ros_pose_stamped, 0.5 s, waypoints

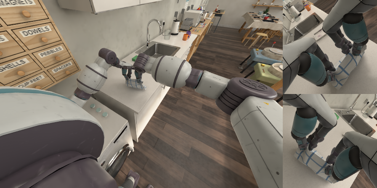R 600 390 1030, -3 5 -100, 87 50 0, 0, tips 21 46 153, 31 63 155, 6 61 153. L 581 482 1030, -1 -5 -100, -99 11 0, 0, tips 21 -45 154, 31 -62 155, 6 -62 153. Head 33 49. Camera 109 42 1534, 55 36 -75, 54 -84 0
right_pose: {position: {x: 0.6000, y: 0.3901, z: 1.0299}, orientation: {x: -0.501, y: -0.865, z: -0.016, w: 0.024}}
right_gripper: {position: 0.0000}
right_thumb: {thumb_x: 0.0212, thumb_y: 0.0456, thumb_z: 0.1533}
right_index: {index_x: 0.0307, index_y: 0.0632, index_z: 0.1551}
right_middle: {middle_x: 0.0062, middle_y: 0.0614, middle_z: 0.1529}
left_pose: {position: {x: 0.5806, y: 0.4816, z: 1.0300}, orientation: {x: 0.666, y: -0.745, z: 0.016, w: 0.018}}
left_gripper: {position: 0.0000}
left_thumb: {thumb_x: 0.0214, thumb_y: -0.0445, thumb_z: 0.1540}
left_index: {index_x: 0.0305, index_y: -0.0623, index_z: 0.1548}
left_middle: {middle_x: 0.0058, middle_y: -0.0619, middle_z: 0.1533}
head: {pan: 0.576, tilt: 0.849}

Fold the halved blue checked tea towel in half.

right_pose: {position: {x: 0.5457, y: 0.3774, z: 0.9920}, orientation: {x: -0.499, y: -0.866, z: -0.016, w: 0.024}}
right_thumb: {thumb_x: 0.0251, thumb_y: 0.0794, thumb_z: 0.1387}
right_index: {index_x: 0.0281, index_y: 0.0391, index_z: 0.1439}
right_middle: {middle_x: 0.0068, middle_y: 0.0537, middle_z: 0.1484}
left_pose: {position: {x: 0.5253, y: 0.4680, z: 0.9916}, orientation: {x: 0.666, y: -0.746, z: 0.015, w: 0.020}}
left_thumb: {thumb_x: 0.0255, thumb_y: -0.0799, thumb_z: 0.1390}
left_index: {index_x: 0.0280, index_y: -0.0382, index_z: 0.1441}
left_middle: {middle_x: 0.0069, middle_y: -0.0546, middle_z: 0.1492}
